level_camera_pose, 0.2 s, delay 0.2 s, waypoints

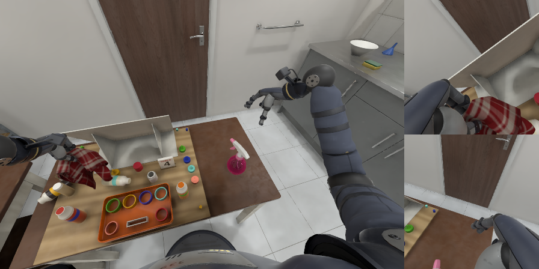R 206 394 436, -39 90 -19, -21 11 97, 96, tips 15 -12 123, 23 106 124, 6 106 125, -10 41 66, -22 39 59. L -446 441 265, 0 100 0, 30 0 -95, 0, tips 17 -37 124, 23 -51 126, 4 -50 126, -13 -47 122, -27 -49 110. Base. Camera 702, 0 77 64, 100 0 0
R552599359461590481479511597096t500500500i500500500m500500500r500500500l500500500 L389610316500600500530500405000t500500500i500500500m500500500r500500500l500500500 B500500500

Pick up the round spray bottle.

R552615356433566465467516593096i499500500r500499500 L400602323500600500521500402000t500478491i497514494m501509495l500499500
